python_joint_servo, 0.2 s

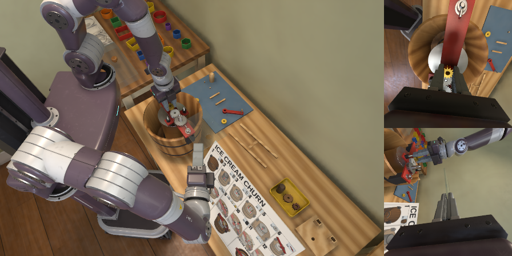R joints 15 42 36 80 -107 -97 112, 441 -71 394, -5 100 0, 0 0 100, 3. L joints -2 5 47 118 0 10 -49, 302 179 257, 0 0 -100, 79 62 0, 22. Torso joints 830. Base. Camera 504 -405 1078, -11 50 -86, 99 9 -8
right.servo_j([0.263, 0.726, 0.624, 1.398, -1.860, -1.687, 1.950])
right.gripper.move(0.003)
left.servo_j([-0.041, 0.085, 0.821, 2.064, -0.004, 0.173, -0.858])
left.gripper.move(0.022)
torso.move(0.830)
base.move(0.000, 0.000, 0.000)

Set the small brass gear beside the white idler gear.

right.servo_j([0.263, 0.727, 0.624, 1.398, -1.859, -1.689, 1.949])
right.gripper.move(0.000)
left.servo_j([-0.038, 0.112, 0.838, 2.045, -0.006, 0.145, -0.859])
left.gripper.move(0.000)
